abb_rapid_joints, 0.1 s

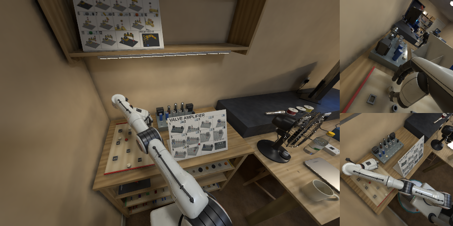R joints -23 72 22 -84 133 71, 769 149 882, 3 -4 -100, -18 -98 4, 34, tips 21 39 176, 34 94 178, 9 94 178, -14 57 94, -31 55 85. Torso joints 465. Base. Camera 26 134 1545, 76 -21 -61, -27 -96 0
MoveAbsJ [-22.7,72.0,21.8,-83.7,133.4,70.9], vmax, fine, tool0;
g_MoveTo 33.8;
Set_thumb [20.9,39.0,176.4];
Set_index [33.9,94.2,177.7];
Set_middle [8.7,94.0,177.5];
Set_ring [-14.0,56.8,93.5];
Set_little [-30.5,55.1,84.8];
Set_torso [464.6];
Set_base [0.0,0.0,0.0];

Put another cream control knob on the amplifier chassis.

MoveAbsJ [-22.7,71.8,23.1,-82.6,131.9,72.5], vmax, fine, tool0;
g_MoveTo 33.5;
Set_thumb [21.0,38.9,176.4];
Set_middle [8.7,94.1,177.5];
Set_ring [-14.0,56.9,93.5];
Set_little [-30.3,55.1,84.9];
Set_base [-0.1,0.0,0.0];
